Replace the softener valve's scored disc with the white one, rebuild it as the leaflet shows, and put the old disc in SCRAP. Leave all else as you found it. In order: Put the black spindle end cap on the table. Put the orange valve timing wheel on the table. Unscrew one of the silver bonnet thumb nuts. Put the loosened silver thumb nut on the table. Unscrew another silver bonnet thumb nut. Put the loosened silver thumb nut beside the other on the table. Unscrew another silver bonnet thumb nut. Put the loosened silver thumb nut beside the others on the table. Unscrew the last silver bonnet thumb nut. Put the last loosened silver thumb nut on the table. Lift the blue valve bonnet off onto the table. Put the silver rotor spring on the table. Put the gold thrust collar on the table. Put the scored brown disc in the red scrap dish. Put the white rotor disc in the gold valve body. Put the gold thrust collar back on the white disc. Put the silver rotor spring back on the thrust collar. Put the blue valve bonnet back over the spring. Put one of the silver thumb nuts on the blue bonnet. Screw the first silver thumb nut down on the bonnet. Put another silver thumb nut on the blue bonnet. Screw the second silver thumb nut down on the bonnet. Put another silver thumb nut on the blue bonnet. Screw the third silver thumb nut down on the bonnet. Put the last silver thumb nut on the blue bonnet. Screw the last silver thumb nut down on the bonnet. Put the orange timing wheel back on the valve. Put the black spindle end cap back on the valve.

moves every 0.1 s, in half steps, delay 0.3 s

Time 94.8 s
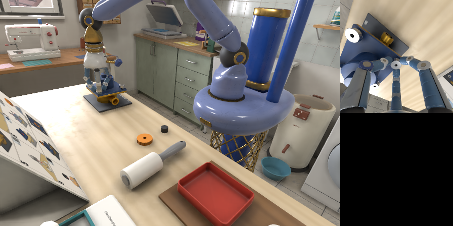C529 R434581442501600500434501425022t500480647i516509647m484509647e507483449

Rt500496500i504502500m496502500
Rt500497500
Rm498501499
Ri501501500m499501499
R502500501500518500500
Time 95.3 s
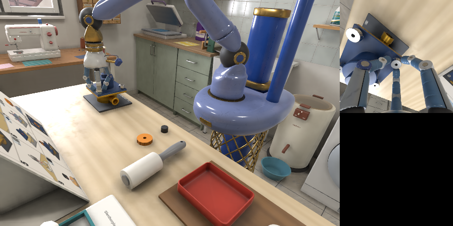C529 R434581442501600500434501425030t500476647i520511647m480511647e507483449

R502500501500560500500
R501500498500596500500
R500502500500610500500
R500502500500594500500
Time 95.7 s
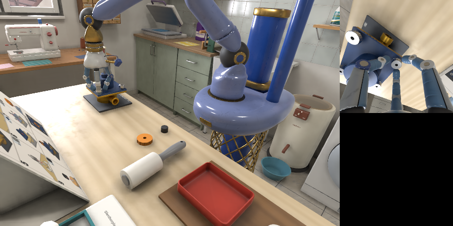C529 R434581442501600500420501440032t500476647i520512647m479512646e508483448

R500500500500552500500
hold
hold
Rt500502500i498499500m501499500
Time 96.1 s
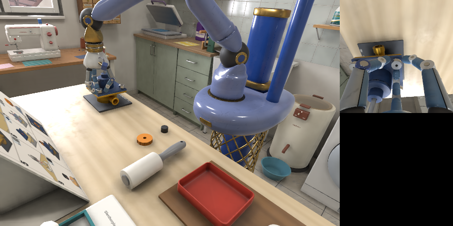C529 R434581442501600500400501498032t500476647i520512647m479512646e508484444

Rt500505500i495497500m504498500
Rt500505500
Rt500505500i495497500m504498500
Rt500505500i495497500m504497500
Rt500505500i499500499m502499500
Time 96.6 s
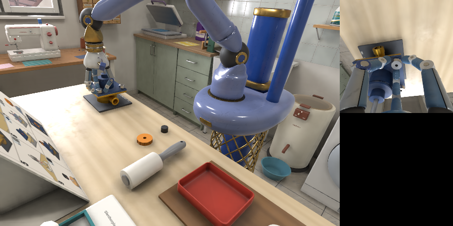C529 R434581442501600500400501499026t500479647i518510647m481511647e508484443

Rt500502499i496498498m503498499
Rt500506497i490494495m508495496
Rt500509495i486492492m513493493
Rt500507496i489494494m510495494
R500500500500498500500m510495495
R500498500500464500500
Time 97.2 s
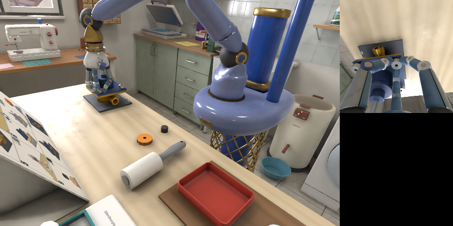C529 R434581442501600500400501499019t500483646i515508647m483509646e508484443

R500498500500418500500
R500496500500394500500
R500496500500392500500t500509496i488493494m513495494
R500496500500426500500t500510496i487492494m514495494
R500496500500468500500i487492493m515495493
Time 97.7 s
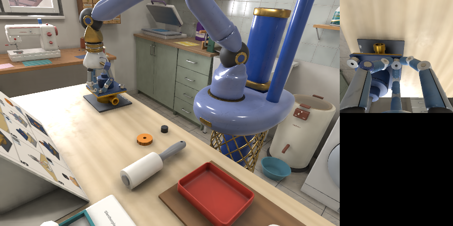C529 R434581442501600500408501461019t500483646i515509646m483509646e508483447

hold
Rt500509496i487493493m513495494
Rt500510495i486493492m514494493
hold
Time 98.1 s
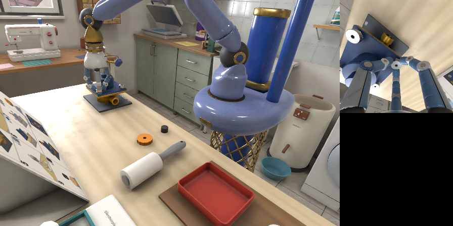C529 R434581442501600501434501425019t500483646i515508647m483509646e507483449

hold
Rt500506497i491495496m509496496
Rt500501500i499499500m502499500
Rt500499500i501500500m499500500
Rt500499500i501501500m499501500
Rt500498499i501501499m499501499
Rt500498499i502502499m498502499
Rt500496500i505503500m497503500
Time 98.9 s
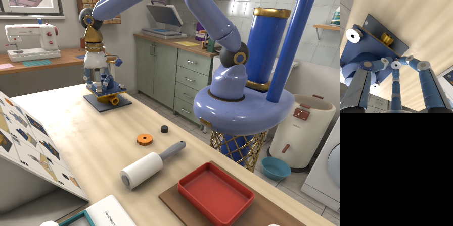C529 R434581441501600501433501425023t500481647i516508647m482509647e507483449

Ri504503500
Rm499501500
hold
R500500500500516500500
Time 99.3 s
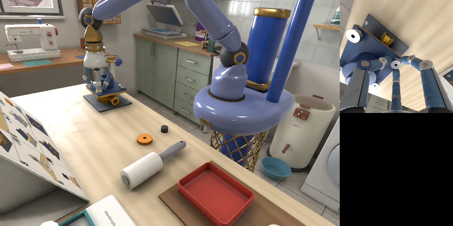C529 R434580441501600501433501425030t500477646i520511647m479512646e507483449

R500500500500560500500
R500502500500596500500
R500502500500610500500
R501502503500594500500
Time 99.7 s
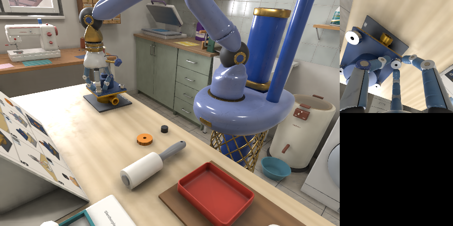C529 R434581441501600500415501448031t500477647i521512647m479512646e508483448

R502500501500552500500
R500498500500516500500
hold
R500500500
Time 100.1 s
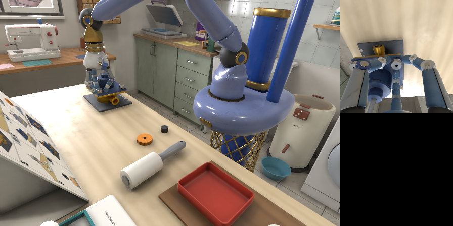C529 R435581442501600500400501498031t500477647i521512647m479512646e508484444

Rt500504500i496498500m503498500
Rt500505500
Rt500505500i496498500m503498501
Rt500505500i496497500m503498500
Rt500505500i496497500m504498500
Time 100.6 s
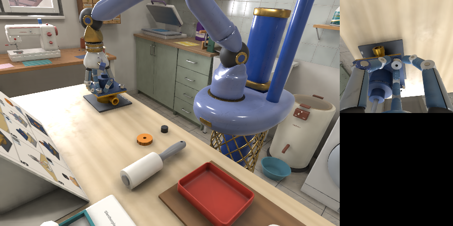C529 R434581442501600500400501499028t500478647i519511647m480511646e508484444

Rt500500499i500499500m505497500
Rt500504498i495497497m505497498
Rt500508496i490494494m510495495
Rt500509496i489494494m510495494
Ri490495495m509495495
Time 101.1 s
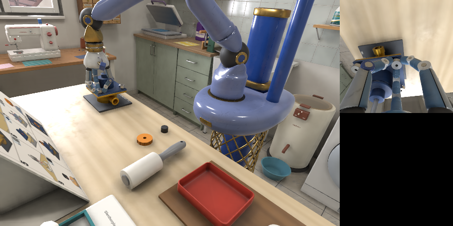C529 R434581442501600500400501499021t500482647i516509647m484509647e508484444

R500498500500484500500
R500498500500440500500
R500498500499404502500i490494495m510495495
R500496500499390502500t500509496i489493494m512495494
R500496500500404500500t500510496i488492494m514494493
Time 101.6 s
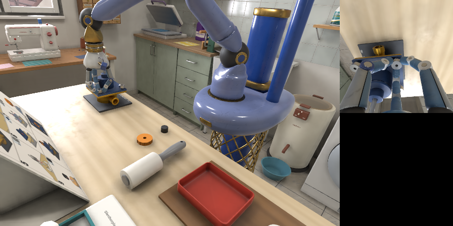C529 R434581442501600500402501480020t500483646i515510646m483508646e508484445

R498496499500448500500i488491493
hold
Rt500511495m515495493
R500496500500500500500
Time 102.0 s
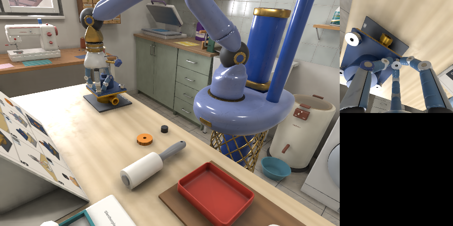C529 R434581442501600500433501426019t500483646i515509646m483508646e507483449

hold
hold
Rt500506497i492496496m509497496
Rt500501499i499499499m502499499
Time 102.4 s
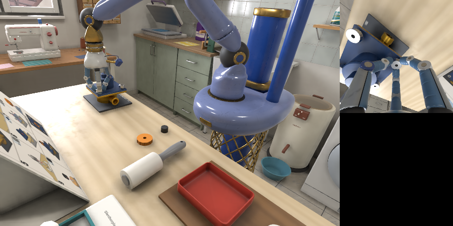C529 R434581442501600500434501425019t500483646i515508646m484508646e507483449

Rt500499500i501500500m499500500
Rt500499500i501501500m499501500
Rt500499500i501501500m498501500
R500500500t500498500i502501500m498502500
Rt500495500i504502500m497503500
Ri503502500m498502500
